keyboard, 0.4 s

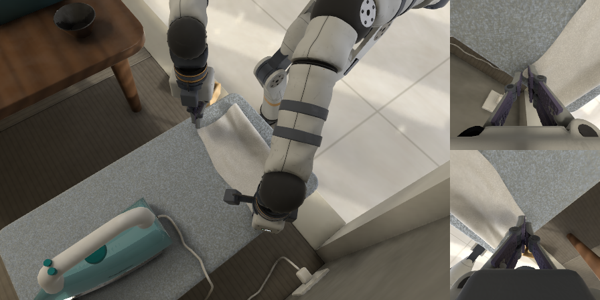R -44 627 401, 3 100 -5, -99 4 13, 0. L 104 666 169, 1 100 6, 22 -6 97, 11. Camera 879, 3 89 45, 100 -4 0

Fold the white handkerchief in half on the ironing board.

L> d1 r1 w2 x6
